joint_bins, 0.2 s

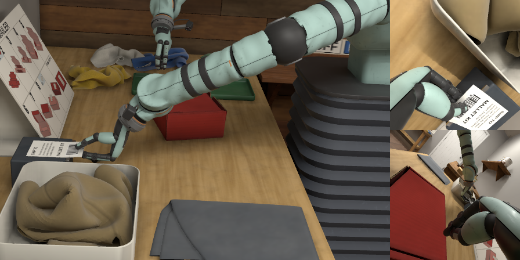R joints 93 44 -128 70 12 51 46, 535 -125 129, 3 30 -95, 10 95 31, 0, tips 10 42 102, 17 35 103, 2 42 105. L joints 68 42 -91 48 -121 25 38, 709 325 76, 98 -1 -19, 19 0 98, 0, tips 13 -30 104, 18 -42 105, 3 -43 105. Torso joints 311. Base. Camera 569 1490 645, -8 -91 -40, -100 5 7

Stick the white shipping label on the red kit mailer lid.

128 128 128 128 128 128 128 0 128 128 128 128 128 128 128 128 128 128 128 128 128 128 128 128 0 128 126 128 128 128 128 128 128 128 128 128 128 128
